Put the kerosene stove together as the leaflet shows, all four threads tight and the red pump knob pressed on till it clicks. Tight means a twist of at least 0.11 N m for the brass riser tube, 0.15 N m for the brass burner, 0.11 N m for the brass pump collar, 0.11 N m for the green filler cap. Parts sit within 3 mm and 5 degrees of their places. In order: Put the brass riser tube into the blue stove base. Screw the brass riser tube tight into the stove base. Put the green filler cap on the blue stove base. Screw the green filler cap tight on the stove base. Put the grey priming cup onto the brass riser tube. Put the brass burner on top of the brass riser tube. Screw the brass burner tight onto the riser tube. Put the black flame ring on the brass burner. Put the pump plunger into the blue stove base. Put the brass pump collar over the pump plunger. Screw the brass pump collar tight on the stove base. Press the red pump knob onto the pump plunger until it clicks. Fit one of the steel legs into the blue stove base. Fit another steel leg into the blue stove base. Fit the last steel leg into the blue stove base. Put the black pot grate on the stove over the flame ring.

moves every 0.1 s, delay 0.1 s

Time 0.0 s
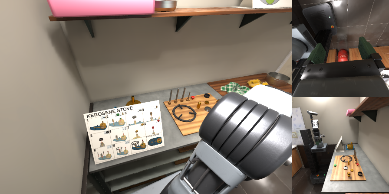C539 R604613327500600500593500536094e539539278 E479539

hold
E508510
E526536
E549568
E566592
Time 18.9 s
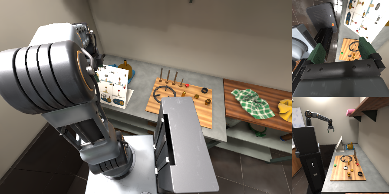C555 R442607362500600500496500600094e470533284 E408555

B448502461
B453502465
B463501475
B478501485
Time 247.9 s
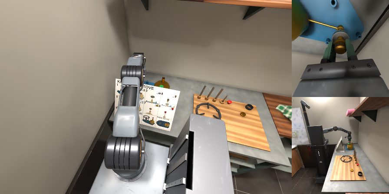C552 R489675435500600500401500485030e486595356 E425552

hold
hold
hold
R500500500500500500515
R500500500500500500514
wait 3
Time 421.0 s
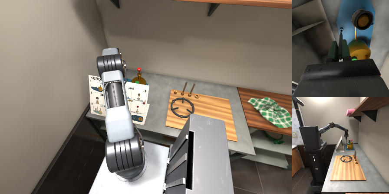C552 R444662425488599503531501595012e468578349 E425552

R501509500
R501503500
hold
hold
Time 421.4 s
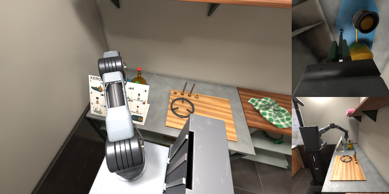C552 R445666426487599504531501595012e468580349 E425552

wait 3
R501500500
R502501499
R503502499
R503502499501500501500
R502503499
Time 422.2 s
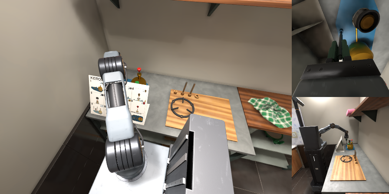C552 R445667426487599504531500595012e468579349 E425552

R501503500
R500503500
R500503500
R501503500
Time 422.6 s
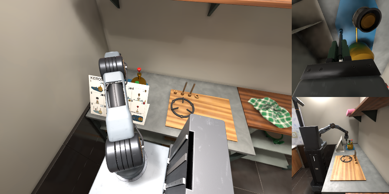C552 R446668425487599504531500595012e468580349 E425552

R501504500
R500503500
R501502500
R501503500
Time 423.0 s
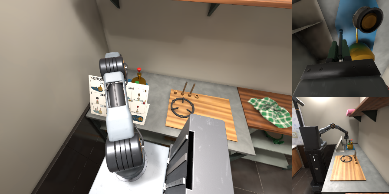C552 R446669425486599504531500595012e468580350 E425552

hold
hold
hold
hold
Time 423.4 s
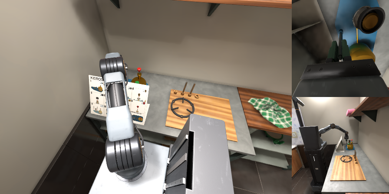C552 R446670425486599504531500595012e468581350 E425552

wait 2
R500501500
R500502500
R499504499
R499505499
R499505499
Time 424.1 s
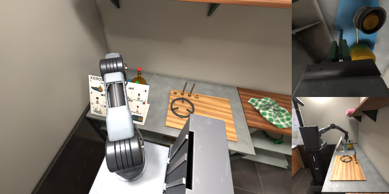C552 R446672425487599504531500595012e468582350 E425552

R499504500
R500504500
R500504499
R500504500
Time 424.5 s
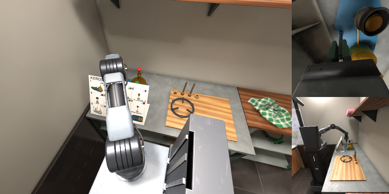C552 R446674425487599504531500595012e468583351 E425552

R500504500
hold
R500501500
hold
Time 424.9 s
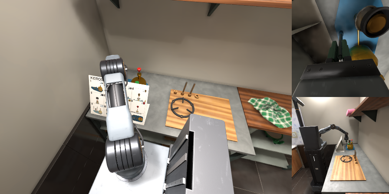C552 R446675425487599504531500595012e468584351 E425552

hold
hold
hold
hold
R500500500500500500520
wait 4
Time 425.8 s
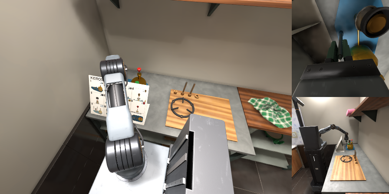C552 R446675425487599504531500595025e468584351 E425552

hold
hold
hold
hold
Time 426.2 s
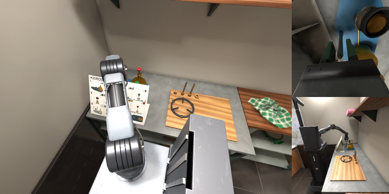C552 R446675425487599504531500595032e468584351 E425552

hold
hold
hold
hold
R500495499
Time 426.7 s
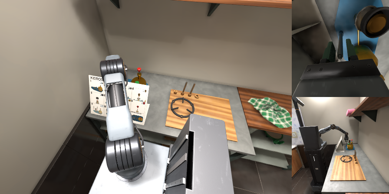C552 R446675425487599504531500595032e468584351 E425552

R500488499
R500482499
R500479499
R500480499
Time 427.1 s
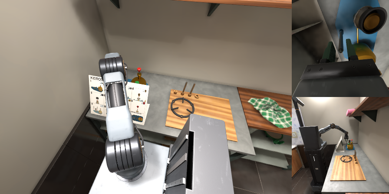C552 R446669425487599505531500595032e468579349 E425552

R499482500
R499487501
R500491501
R501496500
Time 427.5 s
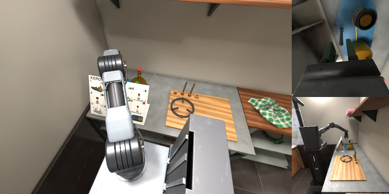C552 R446662425487599505531500595032e468576348 E425552

hold
hold
R511489502500501500500
R522479504500503500500
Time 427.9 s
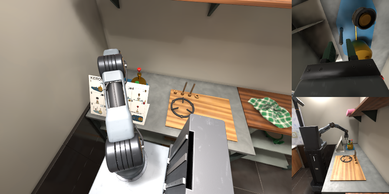C552 R448661425487599504532500595032e470575347 E425552

R529476504500506500500
R531479504500509500500
R535481504500511501500
R540484503500512501500
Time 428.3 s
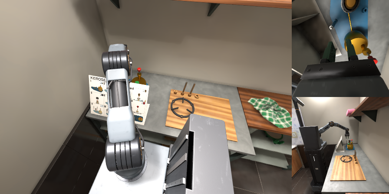C552 R461651427487599506544500590032e476570346 E425552

R543487503500514500500
R544491504500515500500
R545495503500516500500
R546498502501518501500
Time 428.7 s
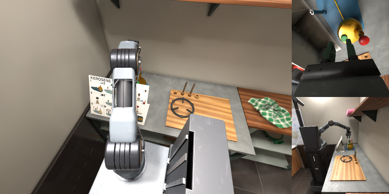C552 R481647428488599509563500578032e485568344 E425552

R546500501501518501500
R546501500501517500500
R544501499501517500500
R541500498501518500500
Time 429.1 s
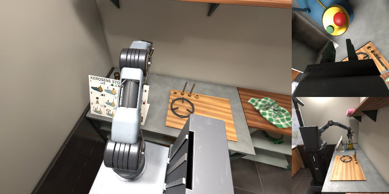C552 R501647428490598514581500558032e493567343 E425552

R539501497500518500500
R538503497500518500500
R537504497501517500500
R537504496501517500500
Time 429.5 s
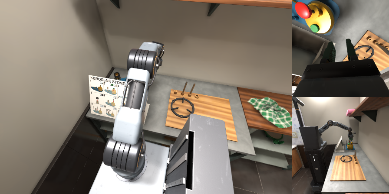C552 R518648427494598517594500534032e500568342 E425552

R536504495501517500500
R537504495501518500500
R537505496501518500500
R536506497501517500500
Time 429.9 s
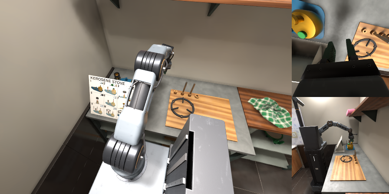C552 R534650425498598520600500508032e507570342 E425552

R538508496501517499500
R540508495501518499500
R541509494501518500500
R542511493500517500500
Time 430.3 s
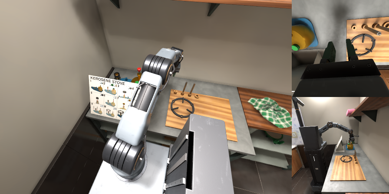C552 R552653423504598521598500481032e514575342 E425552

R541512492500517500500
R539511493501517499500
R535509493501515499500
R531509494501513499500
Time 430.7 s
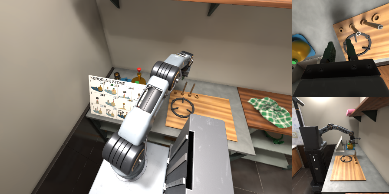C552 R569658420509598519590500457032e522583342 E425552

R527508495501509499500
R522506495500506500500
R513503497500503500500
R504501499
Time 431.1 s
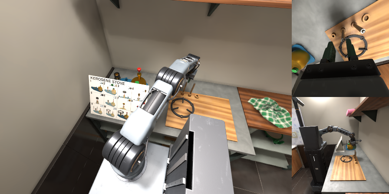C552 R578661418511598519585500448032e526589341 E425552

hold
hold
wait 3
R501504499
R502509498
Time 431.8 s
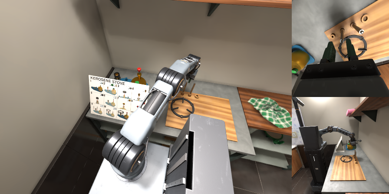C552 R578661418512597519586500448032e526589341 E425552

R503514498
R503517498
R501519499
R500519500
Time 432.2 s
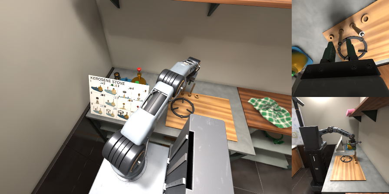C552 R580668417511598519586500448032e527593342 E425552

R500518500
R501515501
R501511500
R500507500
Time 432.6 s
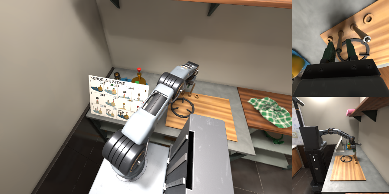C552 R580675417511598519586500448032e528598342 E425552

hold
R500501500
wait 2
R500499500500500500495
hold
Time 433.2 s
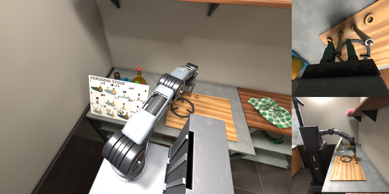C552 R580676417511597519586500448032e528598342 E425552

hold
hold
R500500500500500500504
R500500500500500500504
R500500500500500500504
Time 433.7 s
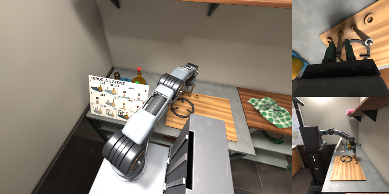C552 R580676417511598519586500448022e528598343 E425552

R500500500500500500504
R500500500500500500504
R500500500500500500504
R500500500500500500504
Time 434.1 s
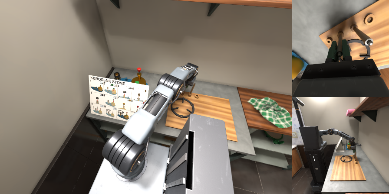C552 R580676417511598519586500448013e528599343 E425552

R500500499500500500504
hold
hold
R499490499
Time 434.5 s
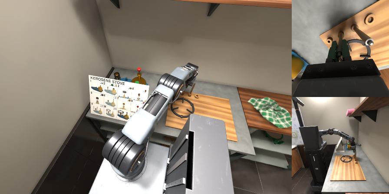C552 R580676417511597520586501448012e528598342 E425552

R498479499
R498471500
R497469501
R496468504
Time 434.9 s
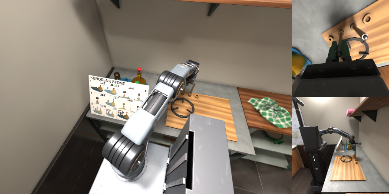C552 R579667417511597519586500448012e527591341 E425552

R493469506
R488472508500497500500
R484475509500493500500
R484480509500492500500
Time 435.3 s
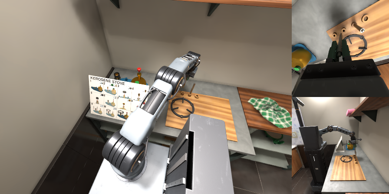C552 R575654420511598520587500451012e524585341 E425552

R485484509500493500500
R487488507500495500500
R488491505500497500500
R493496503500498500500
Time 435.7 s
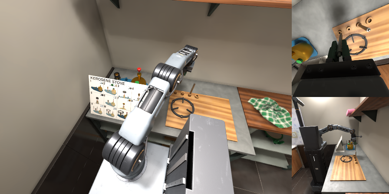C552 R569648423509598520591500459012e521583342 E425552

R498499501
hold
hold
hold
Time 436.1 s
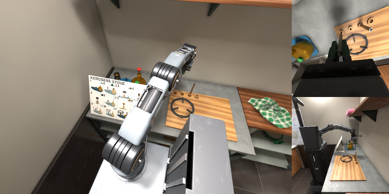C552 R568647424509598520592500461012e521583342 E425552

B503500507
B507500516
B508500518
B506500510
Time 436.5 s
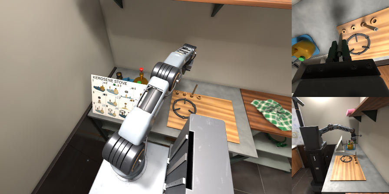C552 R568647424509598520592500461012e521583342 E425552

B510500502
B523500499
B538500500
B548500500
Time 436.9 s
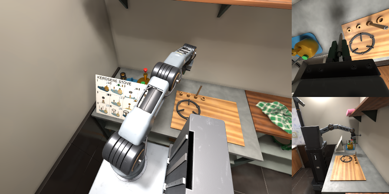C552 R567647424508598520592500461012e520583342 E425552

B555500500
B556500500
B554500501
B547500501
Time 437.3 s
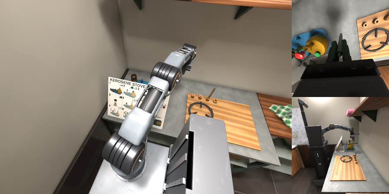C552 R568647424509598520592500461012e521583342 E425552

B535500500
B521500500
hold
hold
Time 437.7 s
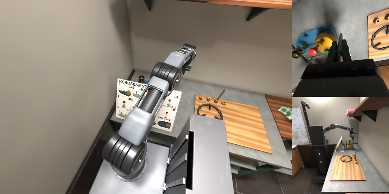C552 R568647424509598520592500461012e521583342 E425552

hold
hold
hold
hold
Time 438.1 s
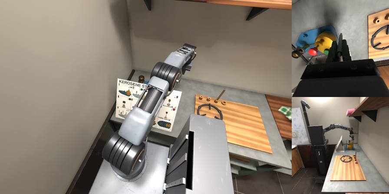C552 R568647424509598520592500461012e521583342 E425552

R493499507500499500500
R485498515500498500500
R479498520500496499500
R476497522501495499500
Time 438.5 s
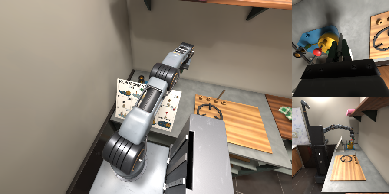C552 R562647429508598520593500464012e518586345 E425552

R473497521501495500500
R471498519501496500500
R469499516500496500500
R468499513500496500500
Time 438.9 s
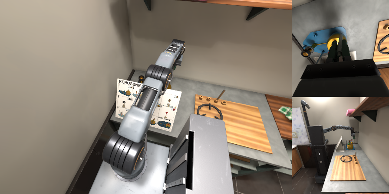C552 R549646438507597522595500470012e513591349 E425552

R466500511500496500500
R465501510500496500500
R463501510500495500500
R463501510500495501500
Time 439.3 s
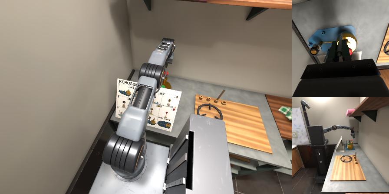C552 R534647443506597522597499476012e506589351 E425552

R465502509500496501500
R466506508500496500500
R468511507500495500500
R472515507500496500500
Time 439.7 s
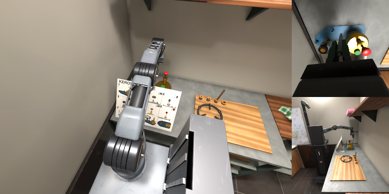C552 R519650446504597522599500483012e499590353 E425552

R477520505500497500500
R480524504500497500500
R485523503
R491521503
